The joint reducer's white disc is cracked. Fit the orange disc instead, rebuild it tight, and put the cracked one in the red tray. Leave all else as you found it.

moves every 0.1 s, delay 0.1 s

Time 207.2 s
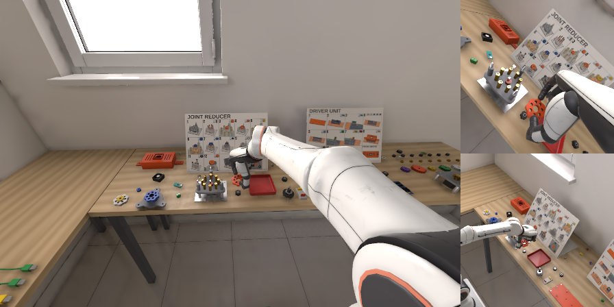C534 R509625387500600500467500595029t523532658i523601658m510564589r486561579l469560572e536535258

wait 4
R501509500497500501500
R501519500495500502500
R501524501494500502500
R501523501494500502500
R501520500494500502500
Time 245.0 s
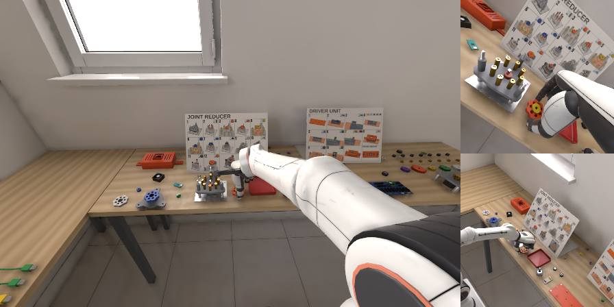C534 R508639386500600500490500600031t521531676i522605678m509561596r486557586l470557577e536535260

R500495499
R500490500m500501496r499501496l500501497
R501486500
R501482500
R500477500m500502498r500502499l500501499
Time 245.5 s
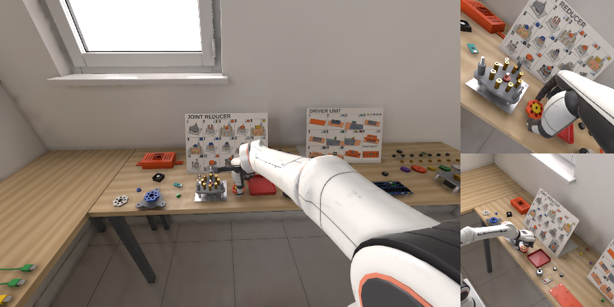C534 R508635386500600500490500600031t521531676i522605678m509562591r486558581l469559573e536535259

R500470499
R501462499
R499457500r499502499
R487459501500497500500
R474468501499492499500
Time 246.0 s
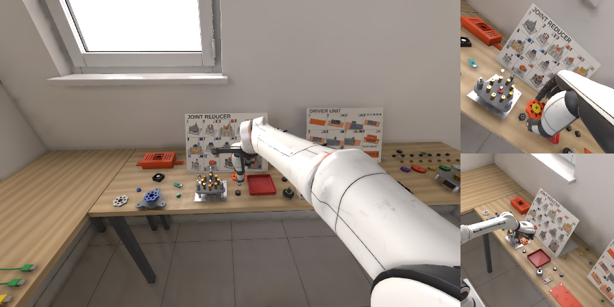C534 R507616386500600501490499599032t521531676i522605678m509564589r486561580l469560572e537536254

R462483502499488499500
R455495502500485500500
R452501502500483501500
R457504502500485501500
R470513502500490502500
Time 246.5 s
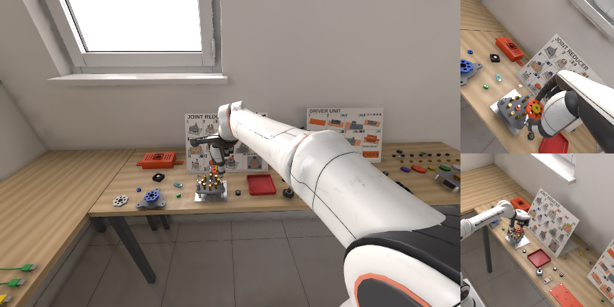C534 R485609387501600500465501594032t521531676i522605678m509564589r485561579l469560572e536535261

R484520501500495502500
R495521500
R499517499
R501510499
hold
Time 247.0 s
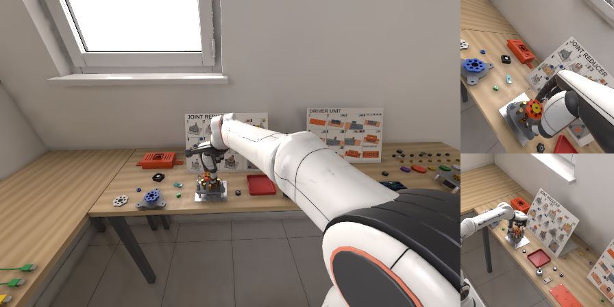C534 R479619388501600499459501591032t521531676i522605678m509564589r485561579l469560572e533536266

hold
hold
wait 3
R501503498501502500500
R501507497502503500500
R501506498
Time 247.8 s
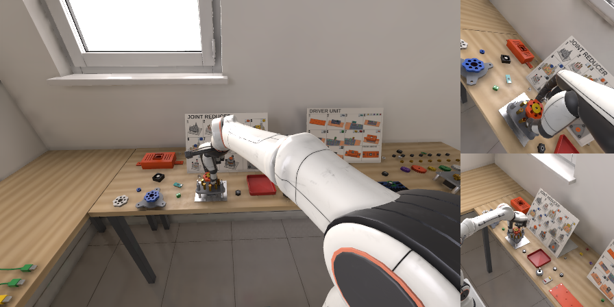C534 R479620388500600500460500592032t521531676i522605678m509564589r485561579l469560572e534536265

R501503499
R501501500
R501501500
hold
hold
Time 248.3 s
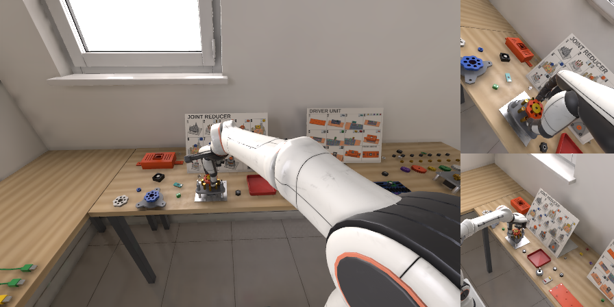C534 R479622388500600502461499592032t521531676i522605678m509564589r485561579l469560572e534536265

R500500499
hold
R500500499
R500500499
R501501499
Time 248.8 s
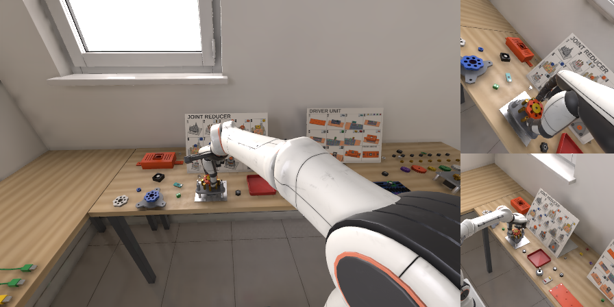C534 R479622387500600502461499592032t521531676i522605678m509564589r485561579l469560572e534536265

hold
hold
R501500500
hold
hold
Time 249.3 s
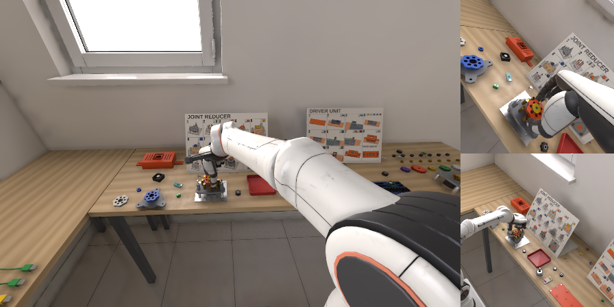C534 R479623387500600501461499592032t521531676i522605678m509564589r485561579l469560572e534536265

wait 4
R500503500
R500505500
R500506499t503511498i501489498
R501505499
R501505499
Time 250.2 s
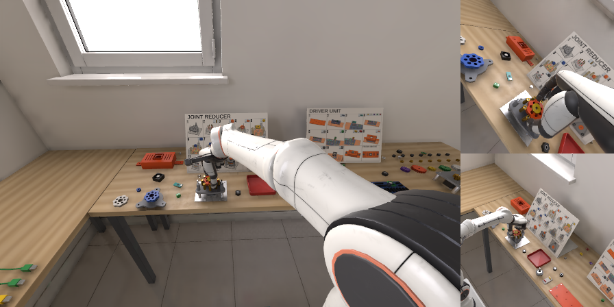C534 R479625387500600502461499592032t520531676i522604678m509564589r485561579l469560572e534536265

R501504500
R500502500
R500501500
R501502499
hold
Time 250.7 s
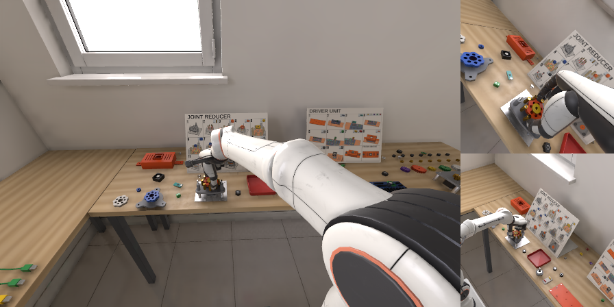C534 R479626387500600502461499592032t520530676i522604678m509564589r485561579l469560572e533536266

R500501500
R500501500
R500501499
hold
R501501499
R501501500
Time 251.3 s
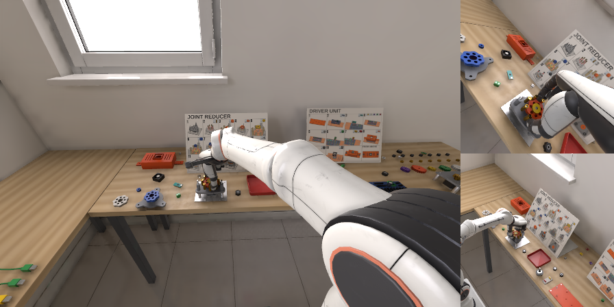C534 R479627387500600502461499592032t521530676i521604678m509564589r485561579l469560572e533536266

hold
R500501500
R500502500
R501502499
Rt504512499
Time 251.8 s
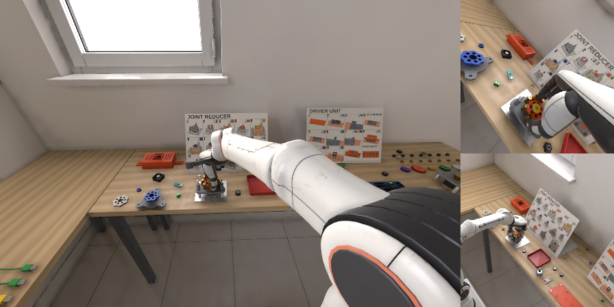C534 R479627388500600502461499592032t520530676i522604678m509564589r485561579l469560572e533536266

hold
R500501500
hold
Rt502509499i500493499
Rt501503500i500498500
Rt500499500i500501500
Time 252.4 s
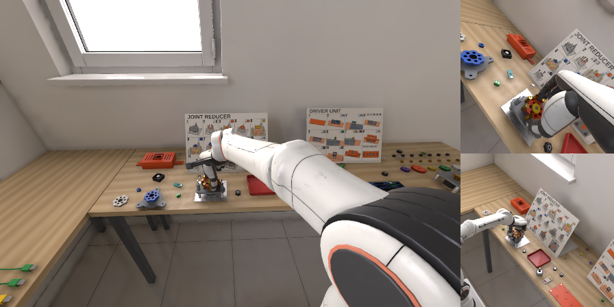C534 R479628388500600502461499592033t521530677i522604678m509564589r485561579l469560572e533536266

Ri500501500
Rt500498500i500502500
Rt501497500i500502500
Rt501493500i500505500m500499503r500499502l500499502
R501500499t501492500i500506500m500499508r500500505l500500504
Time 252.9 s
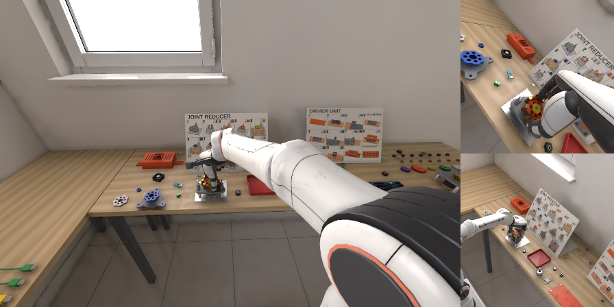C534 R479628388500600501461499592036t520528677i521606678m509564589r485561579l469560572e533536266

Rt502493500m500497511r500499506l500498505
Rt501496500i500500501m500498510r501495506l501497508
Rt501500500i500498500m500500508r500496506
R501495500t500502500i500498500r500499506l501500504
R501490500t499502500m500501503r500501505l501500502
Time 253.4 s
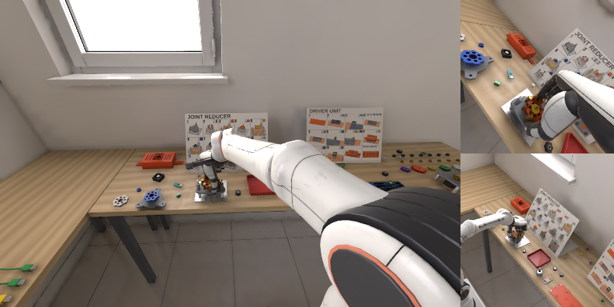C534 R479628387500600501461499592044t522520677i521611678m509561602r486556588l469556581e533536266

R500486500r500500503l501500502
R500483500r500500502
R500479501l501499501
R501478501
R501486500
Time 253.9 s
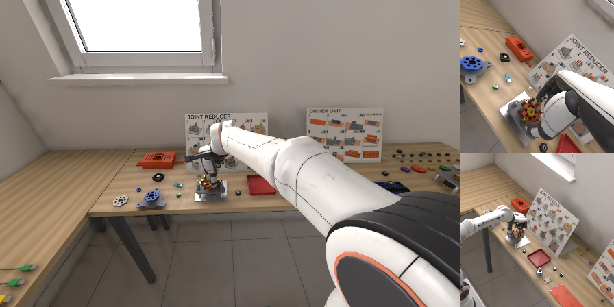C534 R479620388500600502461498592042t521522677i521610678m509562605r486557593l470556584e534536265

hold
hold
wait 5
Rt500499500i500502500
Rt500492502i499512502
Rt500478502i500524502
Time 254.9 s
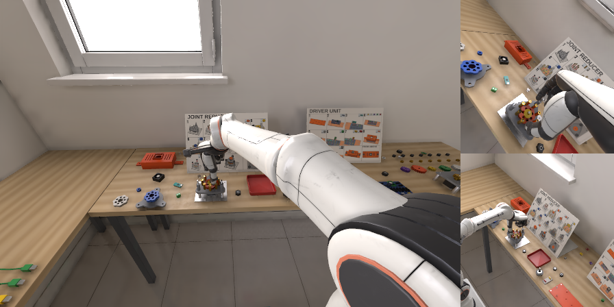C534 R479617388500600502461499592043t521522677i521610678m509562605r486557593l470555584e534536264

Rt500471500i500532498
Rt500472497i501525496
hold
hold
hold
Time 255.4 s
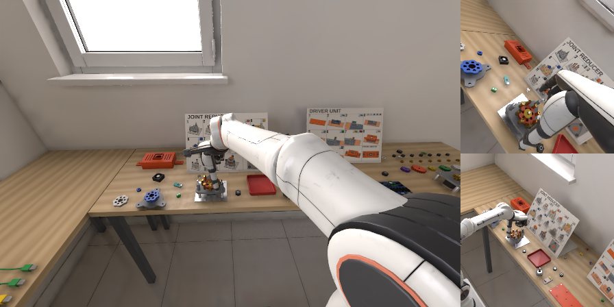C534 R479617388500600502461499592096t521487676i521648676m509562605r486557593l470555584e534536264

hold
hold
R497486500t501508501i500490502
R491476500t501514501i500484502
R474481500500499500500t500515501i500484501
R458493501500498500500t500512500i500489500
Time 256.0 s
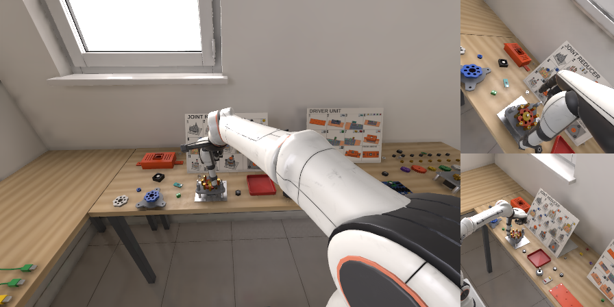C534 R477612388500600502461498592086t522493677i522638678m509562605r486557593l470555584e534536264

R449499502499498500500t500512500i500489500
R449500502500498500500t500513500i500488500
R448500502500498500500t500513500i500489500
R449499501500498501500t500511500i500489496
R449499501500497502500t500509496i500488488
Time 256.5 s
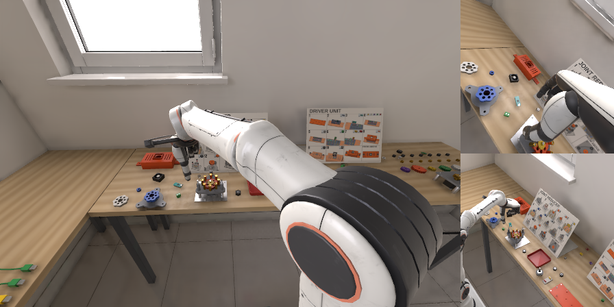C534 R451610390502600501458500591056t522513677i522618678m509562605r486557593l470555584e525538276

R450500501t500509490i501488481
R450500501500498501500t501510482i502489483
R450499501500497501500t501506486i502490490
R449499502t500503491i501490497
R450500502501498502500t501507494i501495499
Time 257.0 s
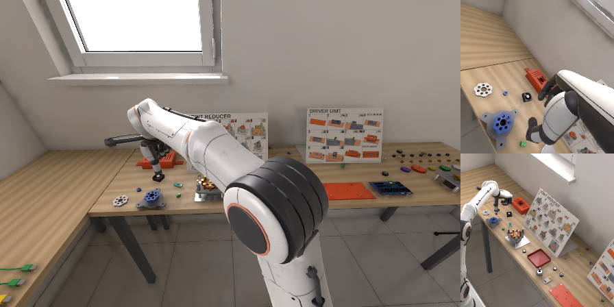C534 R422610391502600500454501589029t523529660i524598657m509562605r486557593l470555584e510544288

R451504501501498502500t502512496i501495500
R456512501500498502500i501495500
R473528501t501507499
R490542500t500501499i500498500
R500544500t500501500
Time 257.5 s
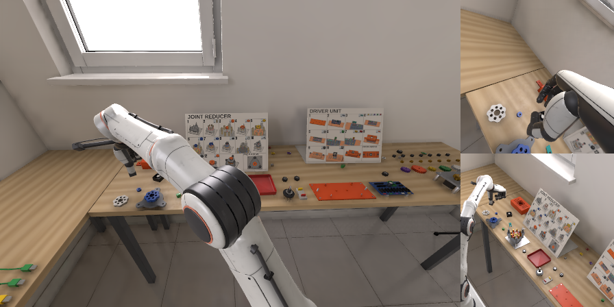C534 R398617392501600499452501588013t525541655i525589656m509562605r486557593l470555584e495555297

R502538499t500501500
R502530499t500499500i500499500
R502522499t500502499i500496499m500500499r500500499l500500499
R502511500t500502500i500499500m500500501r500500501l500500501
Rt500504499i500498499m500500499r500500499l500500499
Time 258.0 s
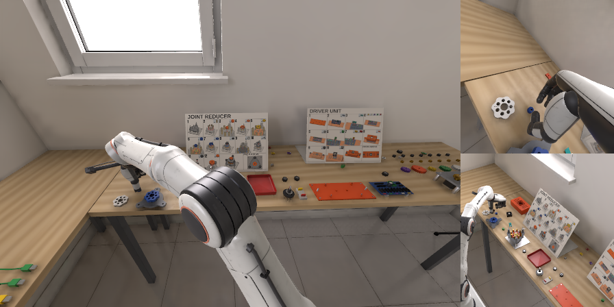C534 R397637392500600500451500587012t524542654i525588656m509562605r486557593l470555584e494556298

Rt500501501i500502501m500500501r500500501l500500501
R501499499
Rt500500501
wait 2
R502498499
hold
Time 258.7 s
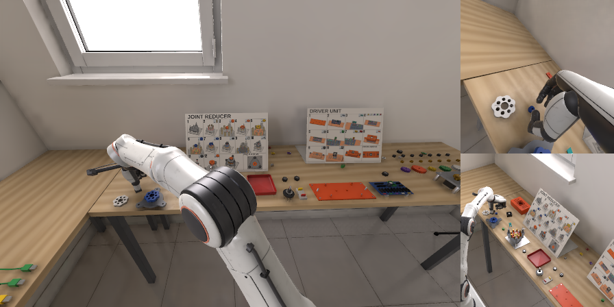C534 R398638392500600500452500587009t525545655i525589657m509562606r486557594l469555585e494556298

hold
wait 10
R499506501
R497513504
R498514503
R500510501
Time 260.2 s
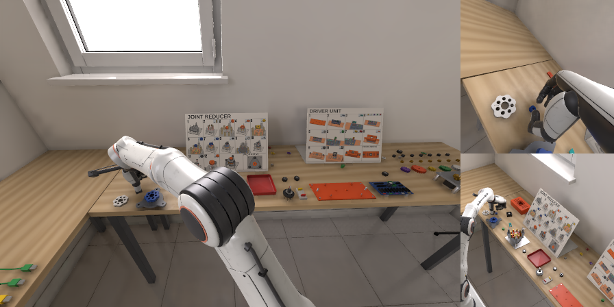C534 R397641393500600500452500587009t525545655i525589657m509562606r486557594l469555585e493557299

R501507500
R501506500
hold
hold
hold
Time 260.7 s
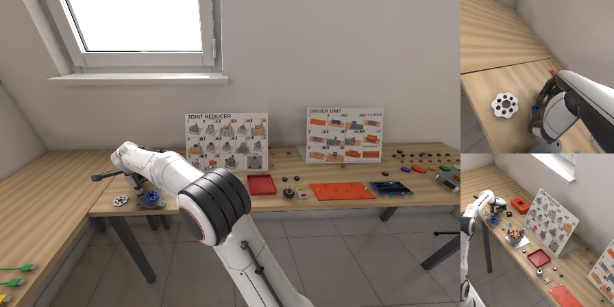C534 R397645394500600500452500587009t525545655i525589657m509562606r486557594l469555585e492558300

hold
Rt500503500i500497500
Rt500505500i500495500
Rt500505500i501494500
Rt500504500i501494500
Ri501494500
Rt500501498i500497498m500500499r500500499l501500499
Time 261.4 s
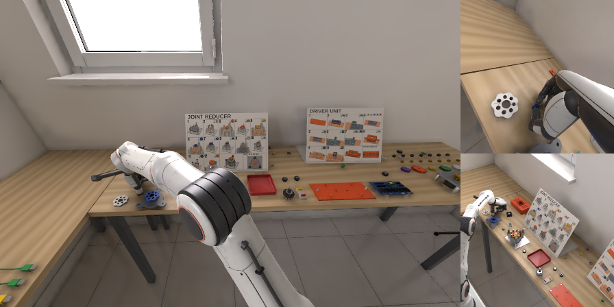C534 R397645394500600500452500587002t525549655i526583657m509562606r486557594l469555585e492558300

R501500499t500502497i500497497m500500496r500501496l501501497
Rt501505497i501495497m500500495r500500496l501500496
Rt501506498m500500495r500500496l500500496
Rt501507498m500500496r500501496l500501497
Ri501494498m500500496r500501496l500501497
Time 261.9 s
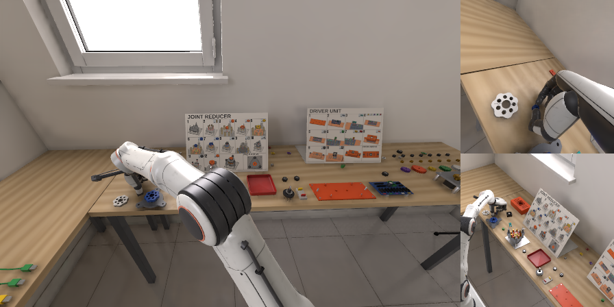C534 R397645394500600500452500587002t524548654i526582656m509562601r486557590l470556581e492558300

hold
R500497499t501508497i501493497m500501496r499501497l500501497
R500494499
R501491499t501510496i501492496m500501497r500501497l500501497
R501489500i501491496m500500497r500501497
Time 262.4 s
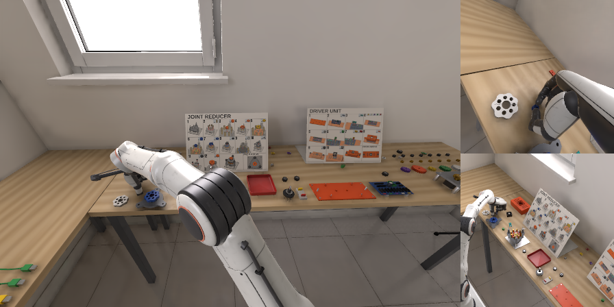C534 R397644394500600500452500588002t524549655i526582657m509563595r486558585l469558577e492558300

R501487500
R501486499t502511495i502490495m500500497r500501497l501501498
R501490499
R501496499m500501498r500502498l500501498
hold
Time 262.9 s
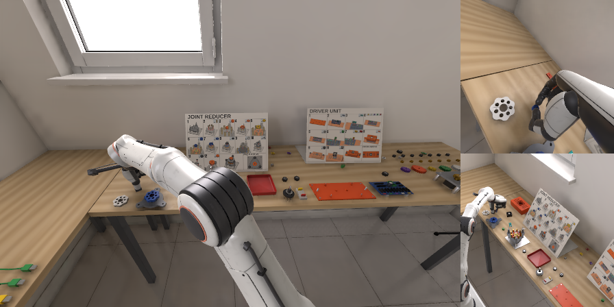C534 R397638394499600500452500588002t524549655i526582657m509563590r486560581l469559573e493557299

hold
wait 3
R501484499
R501468499
R501454499
R504452499
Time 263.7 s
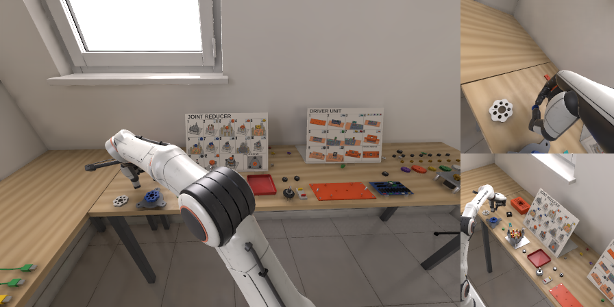C534 R397632394499600500452500588002t524549655i526582657m509564589r486561580l469559572e494556298

R517458499500500499500
R534470498
R546485498500501500500
R552494497500502500500
R554499497
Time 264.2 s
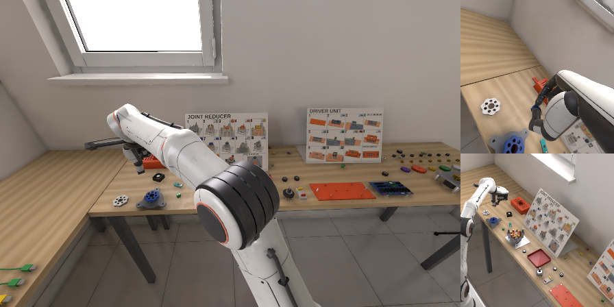C534 R409614393500600501452499588002t524549655i526582657m509564589r486561580l469559572e503549293

R554498497499502499500
R554499497499502499500
R555499497500502499500
R554499497
R553498497499502499500
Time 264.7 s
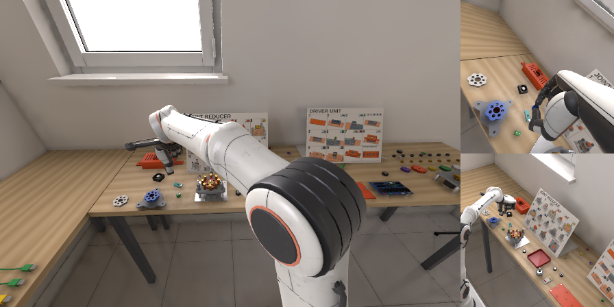C534 R439614391499600501455499589002t524549655i526582657m509564589r486561580l469559572e520539281

R555499497
R555499497499502499500
R555499497
R550501498500501499500
R537510498500501499500
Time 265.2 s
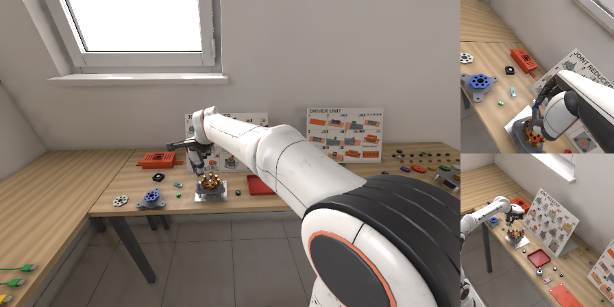C534 R468614389499600500458499591002t524549655i526582657m509564589r486561580l469559572e531536269

R521520499
R509522500
R504518500
R501510499
hold
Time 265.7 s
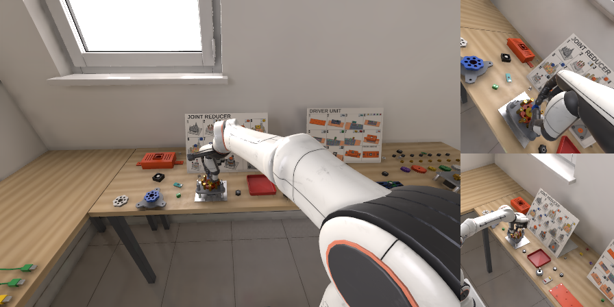C534 R479623389499600500458500591002t524549655i526582657m509564589r486561580l469559572e533536267

hold
hold
Rt503511495r499500499
hold
hold
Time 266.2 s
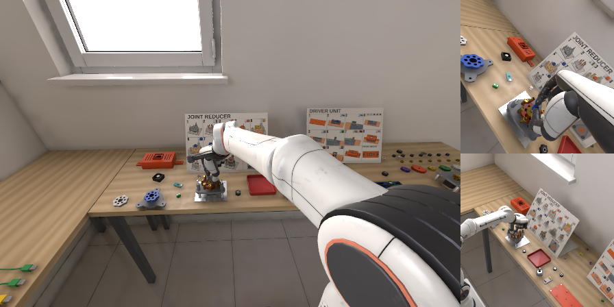C534 R479624389500600500459500591002t525549655i526582657m509564589r486561580l469559572e533536267

R501502499501501502500
R502505498502501503500
R502504499502500502500
R501502500
R501502499
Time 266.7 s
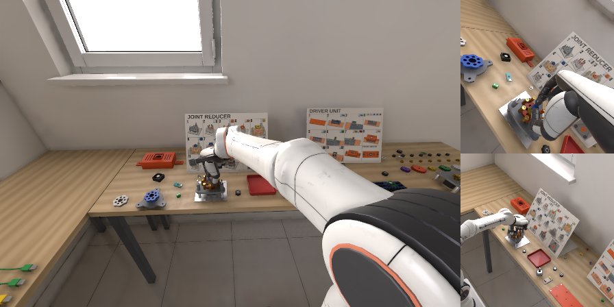C534 R479625389497600502459497591002t526549655i526582657m509564589r485561579l468559572e534536266

R501501499
R501500500500498500500
R500500501500496500500
R500501500
R500501499500501501500
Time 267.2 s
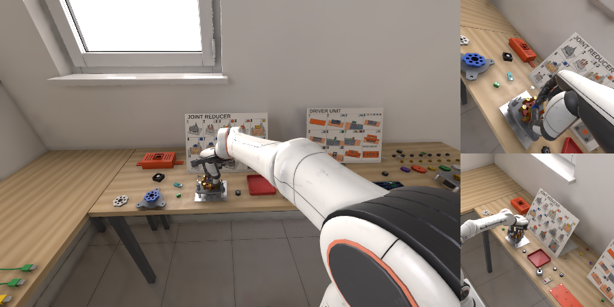C534 R479626389497600502456497590002t526549655i526582657m509564589r485561579l468559572e533536267

R501501499500504501500
R501501499500506500500
R501501499
R501501499500502500500
R501500499500499500500
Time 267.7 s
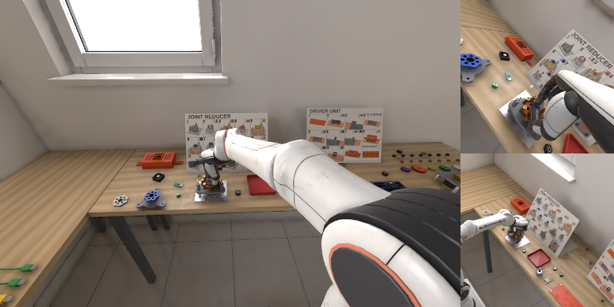C534 R479627389497600502462497592002t526549655i526582657m509564589r485561579l468559572e533536266

R500500500501497500500
R501499500501497500500
R501499500500499500500
hold
hold
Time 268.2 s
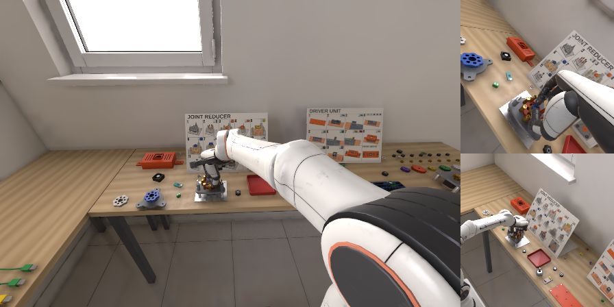C534 R479627389497600502459496591002t526549655i526582657m509564589r485561579l468559572e533536266

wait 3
Rt500506498i500495498
Rt499500500i500499500
Rt500499500i500501500
Rt500498500i500502500
R501500499t501497500i500503500
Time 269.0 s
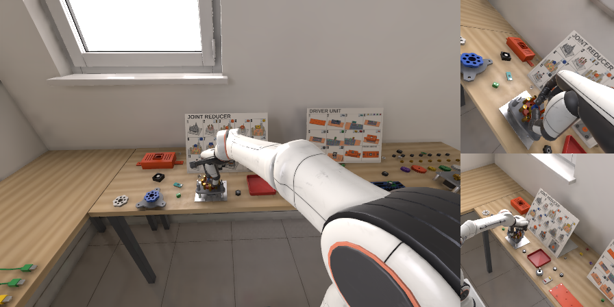C534 R479627389497600503459496591003t526549655i526582658m509564589r485561579l468559572e533536266

Rt500497500i500505500m500498506r500497504l500500503
Rt499499499i499504499m500497510r500497509l500499505
Rm500498511r500500507l501498505
Rm499500509r500499504l502497507
Rm499500503r500500503l501498506
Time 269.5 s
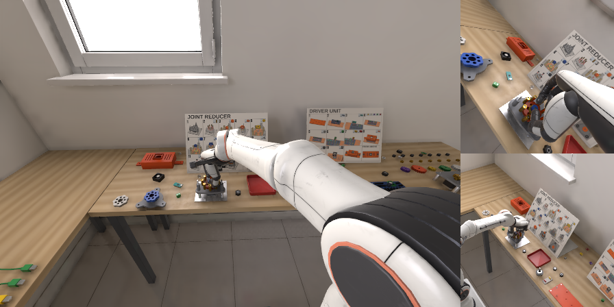C534 R479627389497600502459496591007t525546655i525587657m509561599r485558587l468558577e533536266

R500497499m500500503l500500504
R500494499i500499500m500501503r500500503l500500503
R501490499r500500503
R501486500r500500503
R501481500r500500502l501499501
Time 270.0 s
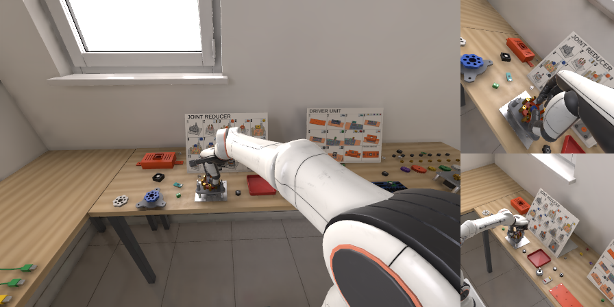C534 R479625389497600502459496591007t525546654i525588657m509562605r486558591l469556584e534536266

R501478499r500499502
R501482499
R500490500
hold
hold
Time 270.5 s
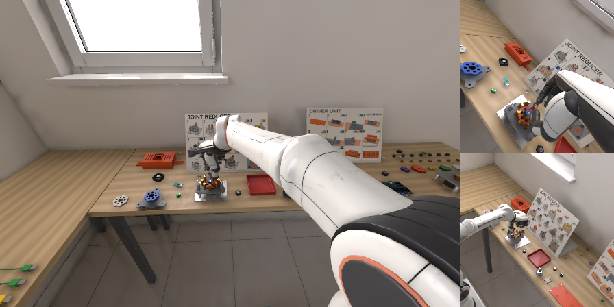C534 R479617389497600503460496591007t525546654i525588657m509562605r486557594l470555585e534536264

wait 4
Rt500499502i500502503
Rt499490511i497514514
Rt499472521i496536521
R501499499t499455520i496550515
Rt498451509i500542504
